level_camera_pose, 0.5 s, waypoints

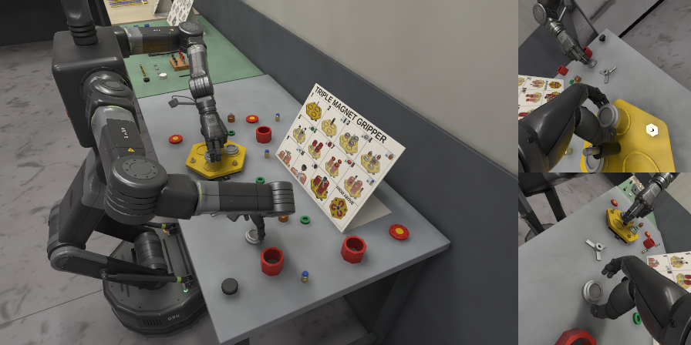R -13 721 619, 0 100 0, -40 0 92, 66, tips 15 6 124, 23 87 125, 6 88 125, -10 40 66, -22 39 59. L -162 693 917, 0 100 0, -40 0 92, 48, tips 15 -15 124, 24 -78 125, 6 -78 125, -10 -43 56, -22 -42 51. Base. Camera 1597, 0 65 76, 100 0 0
R497680405500600500460500592066t500500500i500500500m500500500r500500500l500500500 L460673479500600500460500592048t500500500i500500500m500500500r500500500l500500500 B500500500

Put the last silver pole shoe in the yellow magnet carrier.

R497683405500600500460500592067m500501500 L460679479500600500460500592033t503473494i498514498m500513497l501500500
